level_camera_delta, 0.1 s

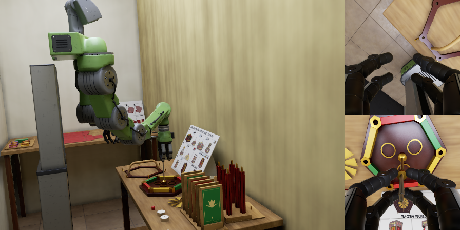R -63 480 1767, 0 100 0, -29 0 96, 10, tips 19 -13 147, 18 13 146, -18 6 145, -18 -6 145. L -396 442 2102, 0 100 -1, 89 0 -45, 30, tips 18 23 147, 18 -23 147, -18 -23 147, -18 23 147. Base. Camera 642, -1 14 99, 100 6 0

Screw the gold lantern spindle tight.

R501500493500556500490t500511496i500486493m500487494r500513494 L500500500500500500501t500500500i500500500m500500500r500500500 B500500500
